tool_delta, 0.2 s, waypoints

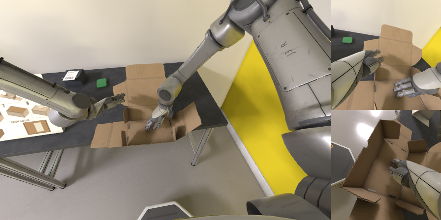R 7 558 382, 44 89 -4, -89 45 11, 40, tips 30 104 101, 29 155 104, 5 166 110, -19 157 105. L -182 460 400, 74 67 8, 19 -10 -98, 40, tips 30 -104 102, 29 -155 105, 5 -166 110, -20 -157 105. Base. Camera 1450, 0 75 67, 100 0 0

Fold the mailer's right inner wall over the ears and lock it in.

R501499507507501499498t500500500m500495505r500500499 L500499500500500500543t486568536i498507505m501509504r503504502 B500500500
